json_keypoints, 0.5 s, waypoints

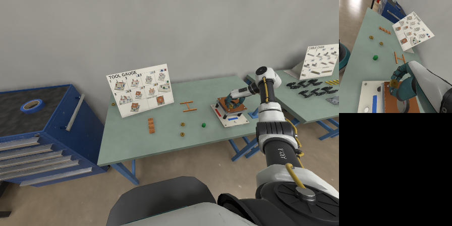R 491 -514 988, 0 1 -100, 51 86 1, 19, tips 15 30 124, 24 64 126, 6 64 125, -10 43 56, -22 42 51. Base. Head -12 48. Camera 75 -23 1502, 64 -14 -75, -21 -98 0
{"arm": {"points": [490.1, -515.0, 1108.5, 480.7, -531.1, 988.3, 500.6, -497.2, 988.6], "thumb": [15.3, 29.6, 124.3], "index": [23.7, 63.7, 125.5], "middle": [5.6, 64.2, 125.1], "ring": [-10.2, 42.8, 55.7], "little": [-22.1, 42.4, 50.8]}, "base": [0.0, 0.0, 0.000], "head": [-0.210, 0.838]}

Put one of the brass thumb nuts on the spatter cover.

{"arm": {"points": [490.9, -514.5, 1103.0, 484.1, -525.6, 983.0, 497.1, -504.0, 982.9], "thumb": [16.3, 43.7, 120.3], "index": [22.7, 56.7, 122.5], "middle": [5.5, 57.3, 122.1], "ring": [-10.3, 42.8, 55.8], "little": [-21.7, 42.4, 50.7]}, "base": [0.5, 0.0, 0.000]}
